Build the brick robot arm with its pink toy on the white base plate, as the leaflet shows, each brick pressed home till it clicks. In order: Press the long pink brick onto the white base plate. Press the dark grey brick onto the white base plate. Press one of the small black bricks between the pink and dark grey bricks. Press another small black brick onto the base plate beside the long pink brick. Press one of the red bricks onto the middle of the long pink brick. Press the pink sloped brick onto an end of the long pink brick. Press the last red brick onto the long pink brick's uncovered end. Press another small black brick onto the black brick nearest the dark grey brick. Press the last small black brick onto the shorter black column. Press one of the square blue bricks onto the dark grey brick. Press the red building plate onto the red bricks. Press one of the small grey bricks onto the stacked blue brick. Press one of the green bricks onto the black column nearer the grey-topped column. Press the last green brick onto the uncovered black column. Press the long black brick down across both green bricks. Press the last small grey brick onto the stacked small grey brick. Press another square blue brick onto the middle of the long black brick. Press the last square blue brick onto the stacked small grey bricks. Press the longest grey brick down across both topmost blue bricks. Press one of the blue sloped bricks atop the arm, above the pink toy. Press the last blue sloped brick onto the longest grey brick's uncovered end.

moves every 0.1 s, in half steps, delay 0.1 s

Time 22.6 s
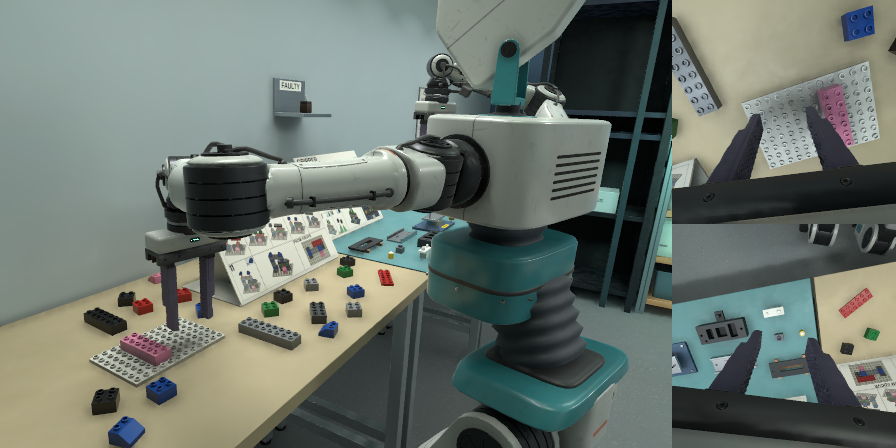C514 R571538568500600500424500435057e642493563 L443596437499600501431500428056e474523368

Re500500500 L614502571501546497500e472486543
L614500571501546497500
L612498572499546498500
L614502571499546498500
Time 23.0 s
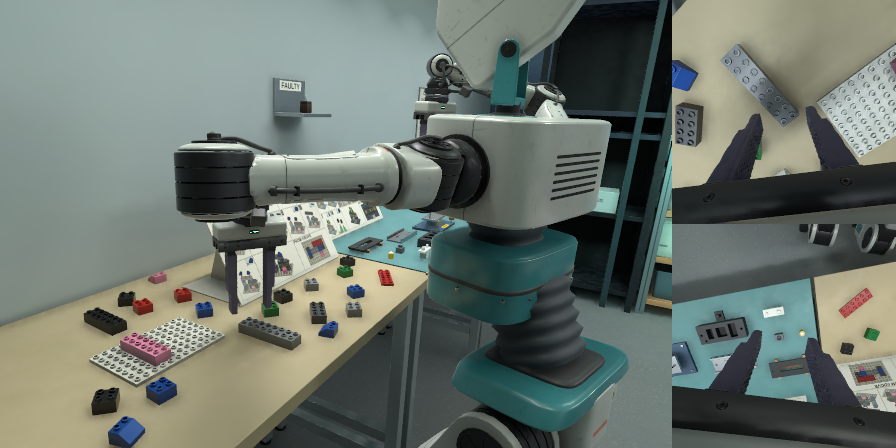C514 R571538568500600500424500435057e642493563 L467595453499600501410499456056e468520377

L606502566501540497500e465478596
L595500559501530497500e474478598
L572500545502518499500e484484580
L548502529
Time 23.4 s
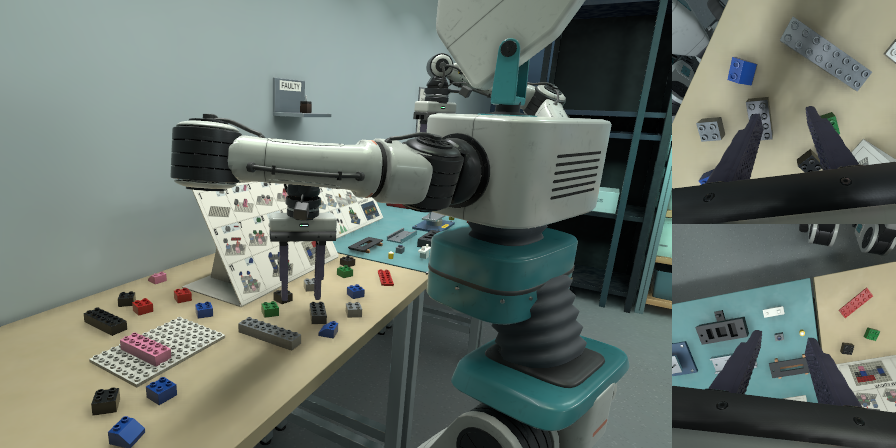C514 R571538568500600500424500435057e642493563 L490596466499600500401499484056e461515399

L523500514
L506500506501500497500
hold
hold
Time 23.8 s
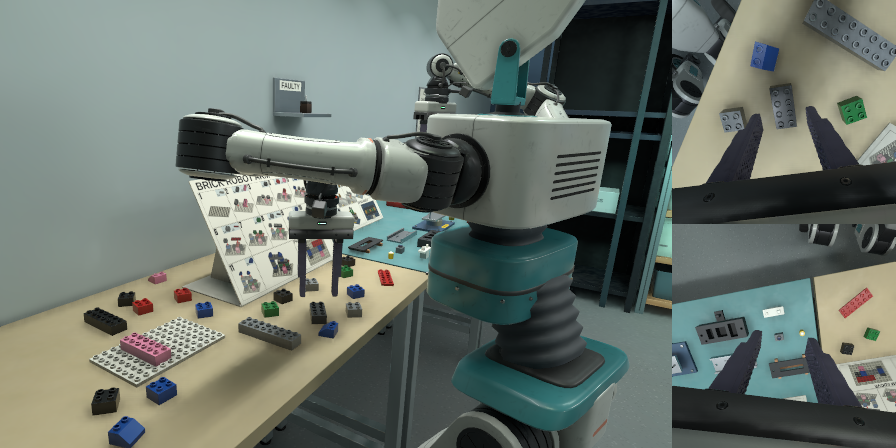C514 R571538568500600500424500435057e642493563 L496596470500600500401500488056e459514406

L501520497
L500538493
L500546493500502500500
L501540497
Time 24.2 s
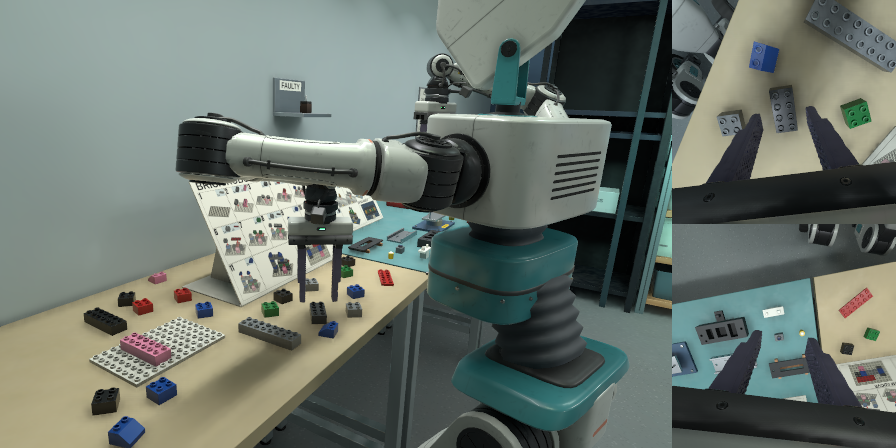C514 R571538568500600500424500435057e642493563 L497600470500600500401500487056e459516406

L502526499
L500514500500500500460
L500506500500500500460
L500502500500500500460
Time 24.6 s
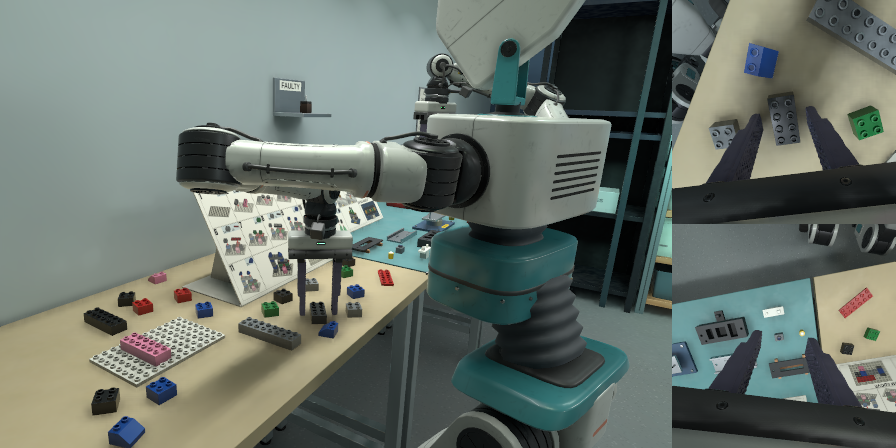C514 R571538568500600500424500435057e642493563 L497606469500600500401500488056e459519407

L500500500500500500460
L500500500500500500469
hold
L499496498
